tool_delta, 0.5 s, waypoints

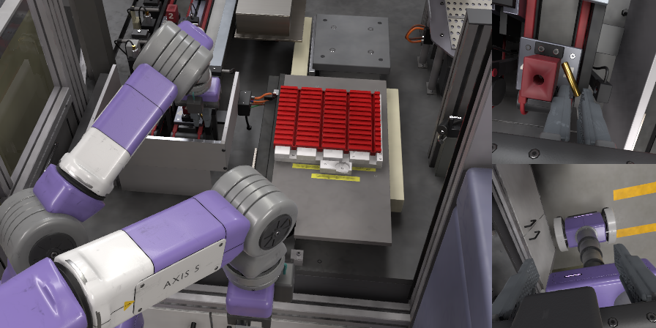R -7 729 394, 0 100 0, -12 0 -99, 94. L -124 1016 1055, 2 99 16, 99 0 -12, 14. Camera 1061, -2 74 67, 100 2 0

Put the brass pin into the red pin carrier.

L499500500500500500489
